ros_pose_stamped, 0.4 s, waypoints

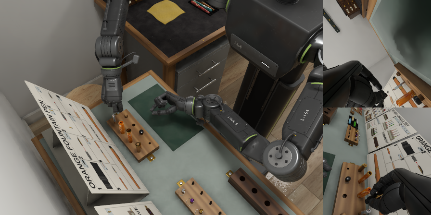R 544 -181 133, -2 -3 -100, 60 80 -3, 4, tips 12 31 104, 20 48 105, 5 47 104, -9 36 47, -18 36 43. L 448 -117 91, 95 -25 -20, 26 97 0, 0, tips 13 -32 103, 14 -47 104, 5 -37 62, -8 -34 55, -18 -33 49. Base. Camera 791 344 917, -37 -45 -81, -78 63 0
right_pose: {position: {x: 0.5441, y: -0.1814, z: 0.1330}, orientation: {x: -0.314, y: -0.949, z: 0.015, w: 0.004}}
right_gripper: {position: 0.0041}
right_thumb: {thumb_x: 0.0123, thumb_y: 0.0309, thumb_z: 0.1040}
right_index: {index_x: 0.0198, index_y: 0.0483, index_z: 0.1053}
right_middle: {middle_x: 0.0047, middle_y: 0.0469, middle_z: 0.1044}
right_ring: {ring_x: -0.0088, ring_y: 0.0362, ring_z: 0.0469}
right_little: {little_x: -0.0184, little_y: 0.0355, little_z: 0.0426}
left_pose: {position: {x: 0.4479, y: -0.1172, z: 0.0912}, orientation: {x: 0.100, y: 0.767, z: -0.082, w: 0.628}}
left_gripper: {position: 0.0000}
left_thumb: {thumb_x: 0.0129, thumb_y: -0.0319, thumb_z: 0.1032}
left_index: {index_x: 0.0136, index_y: -0.0468, index_z: 0.1044}
left_middle: {middle_x: 0.0052, middle_y: -0.0366, middle_z: 0.0617}
left_ring: {ring_x: -0.0084, ring_y: -0.0337, ring_z: 0.0549}
left_little: {little_x: -0.0180, little_y: -0.0329, little_z: 0.0495}
base: {forward: 0.0000, left: 0.0000, turn_left: 0.000}

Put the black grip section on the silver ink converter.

right_pose: {position: {x: 0.5631, y: -0.1991, z: 0.1267}, orientation: {x: -0.040, y: -0.999, z: 0.004, w: 0.001}}
right_gripper: {position: 0.0000}
right_thumb: {thumb_x: 0.0133, thumb_y: 0.0403, thumb_z: 0.1007}
right_index: {index_x: 0.0185, index_y: 0.0422, index_z: 0.1032}
right_middle: {middle_x: 0.0051, middle_y: 0.0432, middle_z: 0.1027}
right_ring: {ring_x: -0.0089, ring_y: 0.0364, ring_z: 0.0467}
right_little: {little_x: -0.0181, little_y: 0.0355, little_z: 0.0425}
left_pose: {position: {x: 0.5065, y: -0.1834, z: 0.0739}, orientation: {x: 0.101, y: 0.781, z: -0.081, w: 0.611}}
left_thumb: {thumb_x: 0.0132, thumb_y: -0.0372, thumb_z: 0.1017}
left_index: {index_x: 0.0148, index_y: -0.0401, index_z: 0.1021}
left_middle: {middle_x: 0.0052, middle_y: -0.0367, middle_z: 0.0618}
left_ring: {ring_x: -0.0085, ring_y: -0.0336, ring_z: 0.0545}
left_little: {little_x: -0.0177, little_y: -0.0329, little_z: 0.0491}
